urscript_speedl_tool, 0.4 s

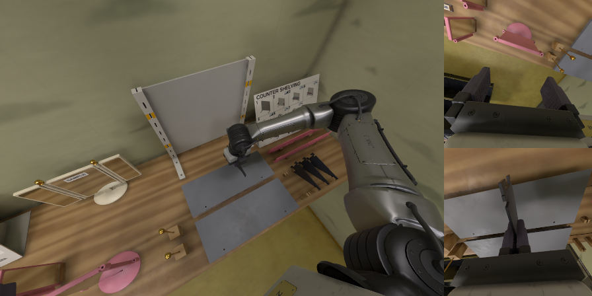R 59 576 291, 0 100 0, 89 0 45, 3. L -388 325 -108, 0 100 0, 82 0 57, 94. Head -35 58. Camera 735, 0 85 53, 100 0 0

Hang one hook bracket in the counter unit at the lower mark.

speedl(in_tool([0.088, -0.151, 0.007, 0.00, 0.00, 0.00]), a=5) # right
rq_move(255) # right
speedl(in_tool([0.000, 0.000, 0.000, 0.00, 0.00, 0.00]), a=5) # left
rq_move(0) # left
set_head([0.00, 0.00])
